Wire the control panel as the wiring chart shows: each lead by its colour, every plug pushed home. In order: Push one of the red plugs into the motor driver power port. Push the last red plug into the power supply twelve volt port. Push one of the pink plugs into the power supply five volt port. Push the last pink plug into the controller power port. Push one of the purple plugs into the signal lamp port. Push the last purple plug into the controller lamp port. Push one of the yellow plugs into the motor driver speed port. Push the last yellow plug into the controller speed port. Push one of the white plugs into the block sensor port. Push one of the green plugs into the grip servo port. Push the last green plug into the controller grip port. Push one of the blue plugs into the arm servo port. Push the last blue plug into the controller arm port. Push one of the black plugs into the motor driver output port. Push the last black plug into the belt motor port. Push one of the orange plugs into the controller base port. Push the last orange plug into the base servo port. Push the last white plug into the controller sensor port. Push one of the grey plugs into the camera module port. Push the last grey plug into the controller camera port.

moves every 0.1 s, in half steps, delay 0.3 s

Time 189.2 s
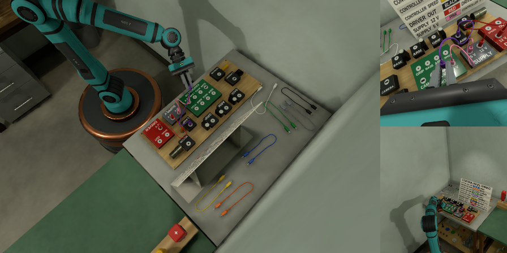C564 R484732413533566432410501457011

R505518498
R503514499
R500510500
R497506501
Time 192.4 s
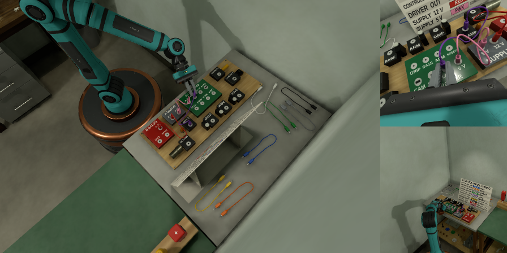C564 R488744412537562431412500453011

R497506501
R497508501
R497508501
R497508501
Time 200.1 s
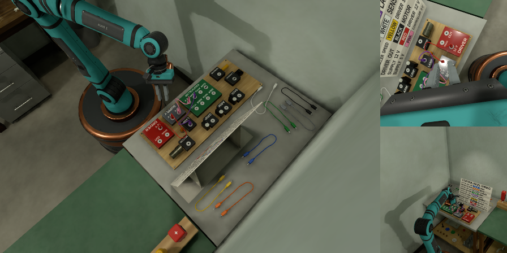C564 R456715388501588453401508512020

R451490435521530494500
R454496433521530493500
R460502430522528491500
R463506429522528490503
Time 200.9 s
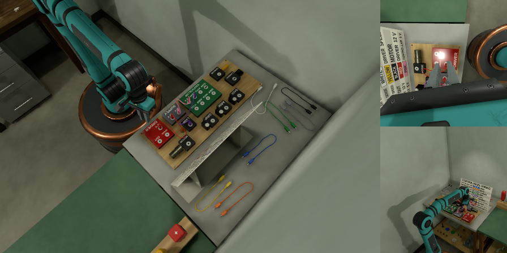C564 R438713361498598482415508552017

R475512426519528485500
R476514426520528486500
R475514424519526485500
R476514424519526483500
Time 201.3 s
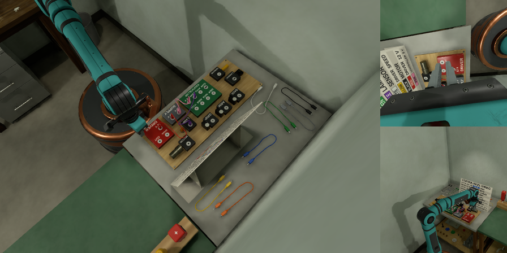C564 R434716347505600495426507567012

R477514424517526480500
R481512425516526480500
R489514425514526481500
R497514426516526480500
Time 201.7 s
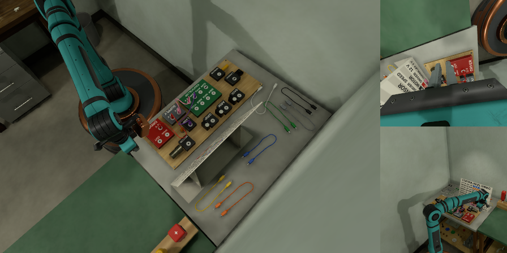C564 R429719333515599506439504579012

R510514426515526479500
R519514428514526478500
R528514431512526477500
R534514434511526476500
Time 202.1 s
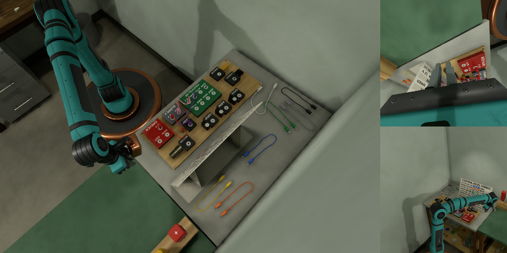C564 R428722319529595513454502589012

R537514433510524476500
R540514434510522478500
R540516433508518481500
R537516433506516485500
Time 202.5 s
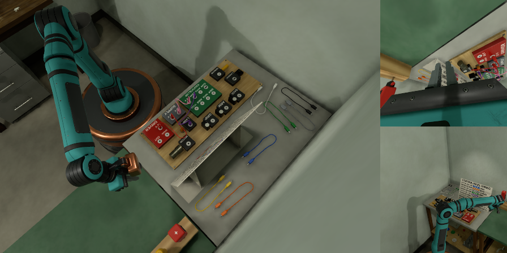C564 R433725306545588514469500595012

R534518436503510488500
R531520441
R530524453
R529526465
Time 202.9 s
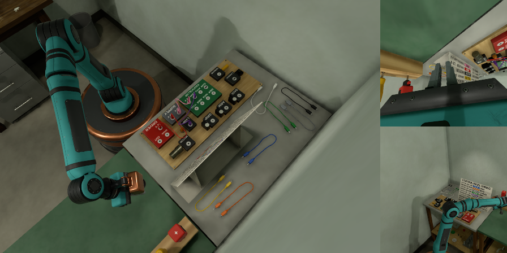C564 R440729293556582514480498598012

R526532481500502500500
R526534491
R524536501
R526536505
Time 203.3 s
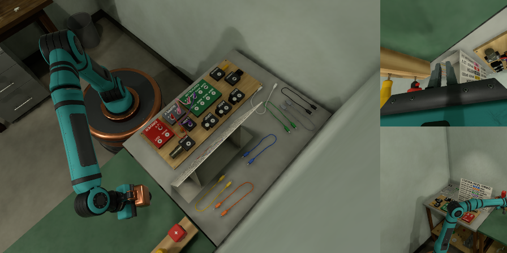C564 R445734285557581513481498598012

R521530508
R515526507
R509516506
R507510503
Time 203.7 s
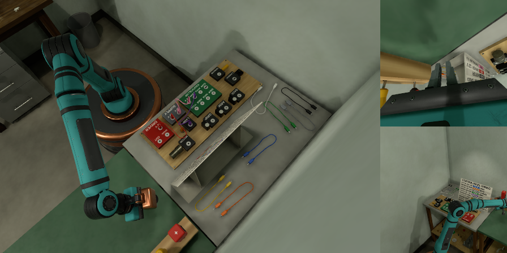C564 R449740284557581513481498598012

hold
hold
hold
hold
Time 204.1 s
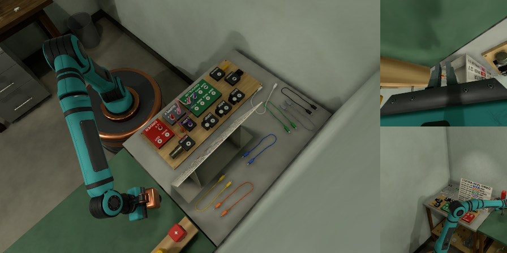C564 R451744285557581513482498598012

hold
R502498502
R503498505
hold
hold
R500496502
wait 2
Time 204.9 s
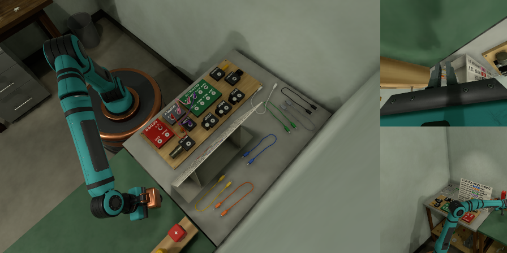C564 R452744285557581513482498598012

E492492
E472468
E444435
E418403
E403385
E404386
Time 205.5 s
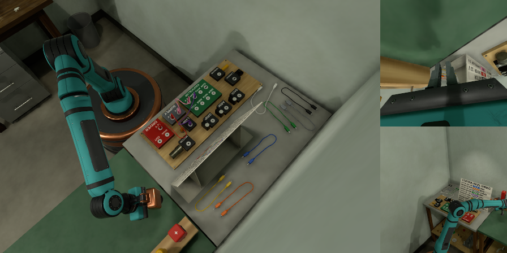C564 R452744285557581513482498598012

E422408
E451442
hold
hold
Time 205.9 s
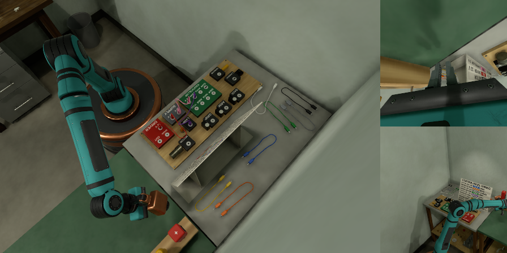C564 R452744285557581513482498598012

hold
hold
hold
hold
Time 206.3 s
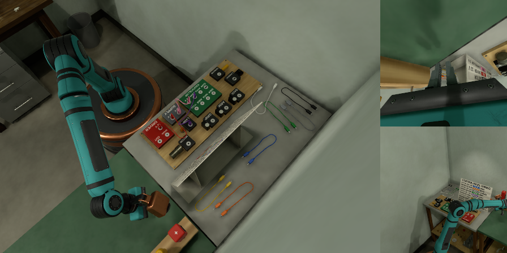C564 R452744285557581513482498598012

E503503
E518521
E544552
E572586
E593610
E599616
E587603
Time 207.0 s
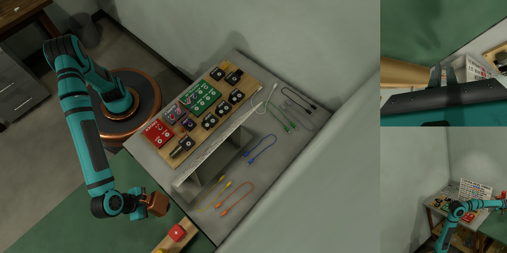C564 R452744285557581513482498598012

E561572
hold
hold
hold
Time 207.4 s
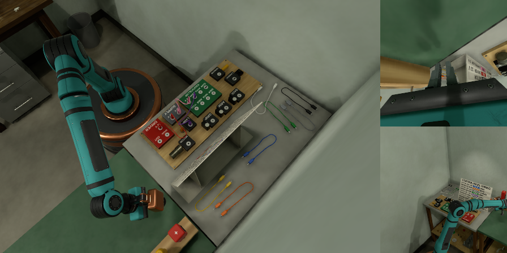C564 R452744285557581513482498598012

hold
hold
hold
hold
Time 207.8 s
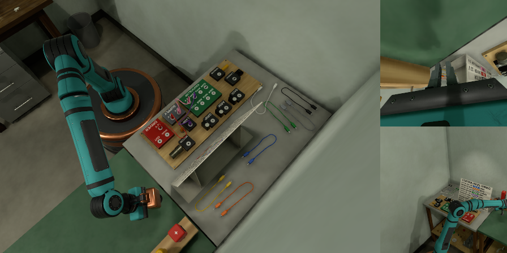C564 R452744285557581513482498598012

R504498503
R508498501500498498500
R512500500
R514500501500496498500
R514500501
R514500501500498498500
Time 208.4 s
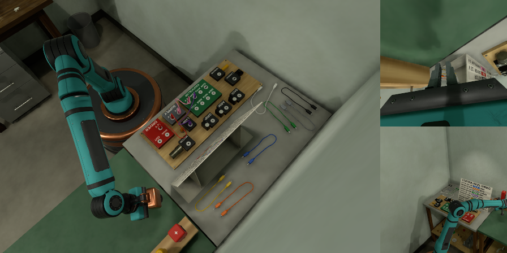C564 R453744285558581513481498598012

R514500501502498498500
R514500501
R514500501502498498500
R512500501
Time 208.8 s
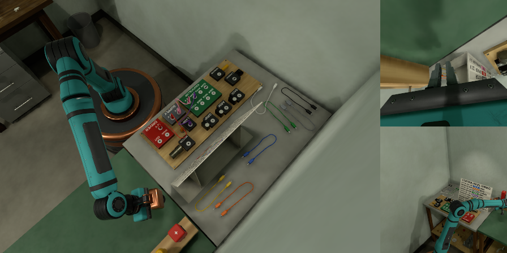C564 R455745284558580514479497598012

R512500501502500498500
R513500499
R515500499504498499500
R515502499
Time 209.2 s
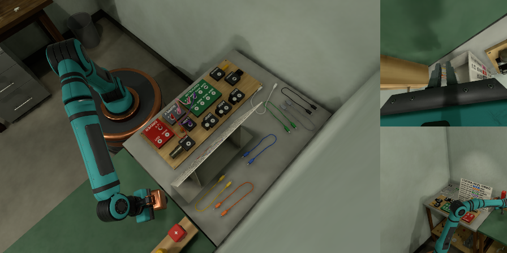C564 R458745284559579516478496598012

R512502501
R512502501502500498500
R512500501
R514502501504500499500
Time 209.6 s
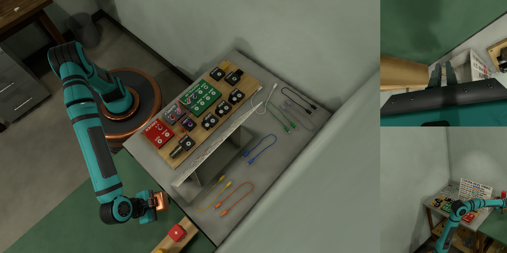C564 R460746284559579518478494597012

R514500501
R514500501
R514500501502500498500
R512502501
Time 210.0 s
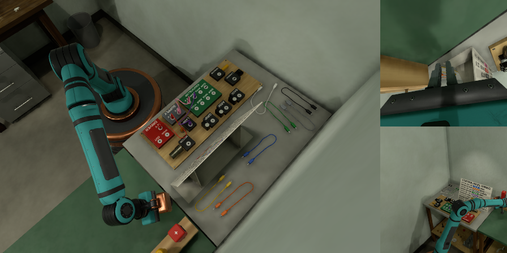C564 R462747283559578520478492597012

R512504501504500499500
R512502501
R514502503502500499500
R512502503502500499500
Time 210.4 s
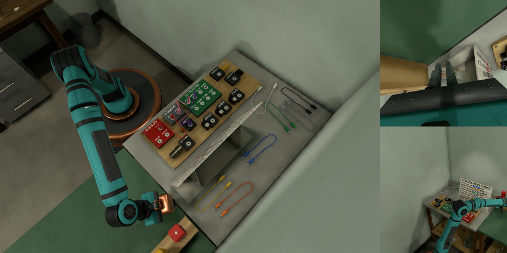C564 R465747283560577521478491597012

R511502505
R512502503
R513502505
R514502503500500498500
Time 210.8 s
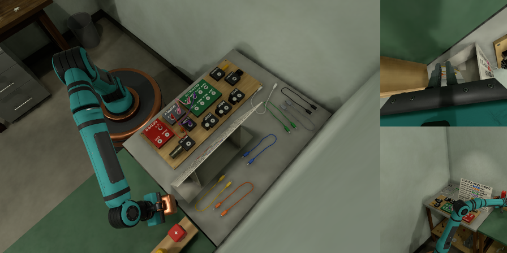C564 R467748283560577522477489597012

R513502505
R514502503
R513502505
R513502505500502500500
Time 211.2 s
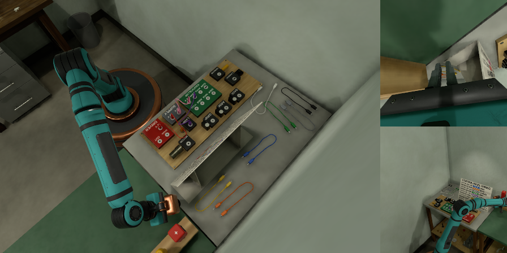C564 R470749284561576523477489597012

R513500505
R513500505
R513500505498500500500
R511500505496500499500
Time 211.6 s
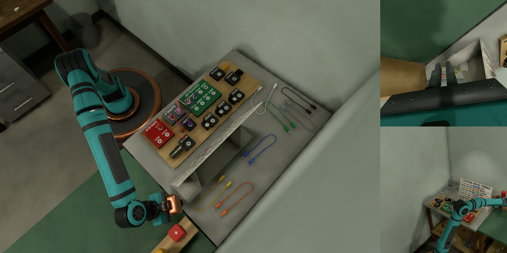C564 R472750284561576523478489597012

R511500505
R511500505496498499500
R513500505
R514498503
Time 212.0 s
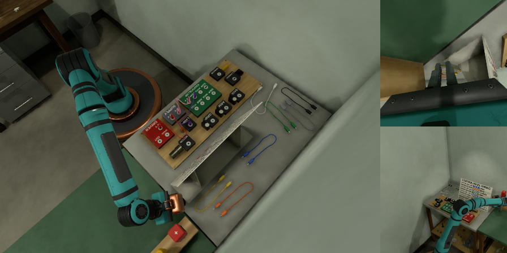C564 R474751285561576522478489597012

R514498503498498501500
R514498503
R513498505498498501500
R512498503498498501500
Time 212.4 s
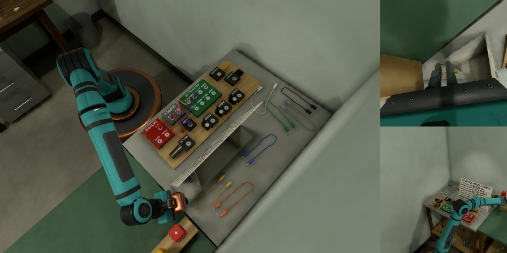C564 R476751285561576521477491597012

R512498503
R512498503498496501500
R514498503
R514496503498496501500
